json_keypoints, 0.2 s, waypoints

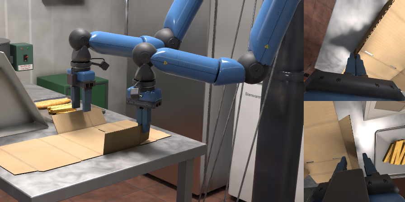R 561 -219 71, -1 2 -100, 27 -96 -2, 50. L 451 26 56, -4 -3 -100, 58 -82 0, 6. Base. Camera 1125 1331 512, -46 -85 -25, -89 46 4
{"right": {"points": [562.3, -221.3, 190.8, 551.9, -185.0, 71.6, 570.6, -252.6, 70.0]}, "left": {"points": [455.3, 30.3, 175.4, 458.1, 16.0, 55.6, 443.4, 36.9, 55.5]}, "base": [0.0, 0.0, 0.000]}

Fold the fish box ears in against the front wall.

{"right": {"points": [559.3, -213.4, 178.2, 548.2, -172.6, 60.6, 567.0, -240.0, 56.3]}, "left": {"points": [455.5, 30.3, 174.8, 458.7, 15.3, 55.0, 442.9, 37.7, 54.9]}, "base": [0.3, 0.0, 0.000]}
